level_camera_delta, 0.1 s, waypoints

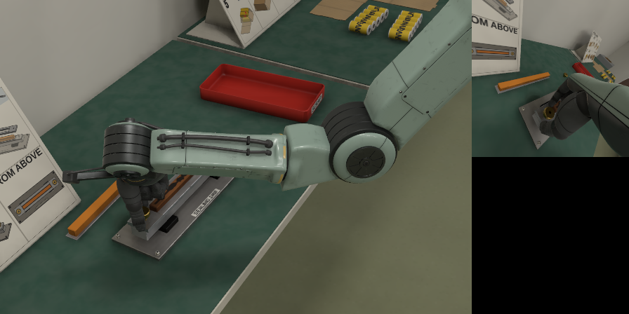R -199 814 908, 0 100 0, -1 0 100, 23, tips 19 27 149, 20 86 150, 8 52 90, -13 49 79. Camera 1737, -2 61 79, 100 4 0

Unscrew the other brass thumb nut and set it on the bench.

R499500500500498499496t500504500i500497500m500500500r499500499
